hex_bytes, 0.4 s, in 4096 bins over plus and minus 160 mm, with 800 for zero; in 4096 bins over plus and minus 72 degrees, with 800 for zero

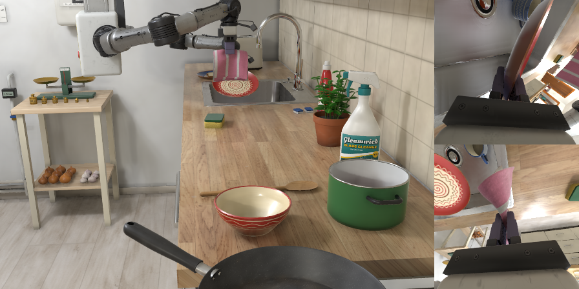R 47 276 2046, 1 100 0, 5 0 -100, 7. L 68 439 2377, 3 77 -64, 4 -64 -77, 13. Base. Camera 1415, -1 32 95, 100 2 0

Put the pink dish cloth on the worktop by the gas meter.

800800800800800800F208D65A1BC3868804809FFC800800800
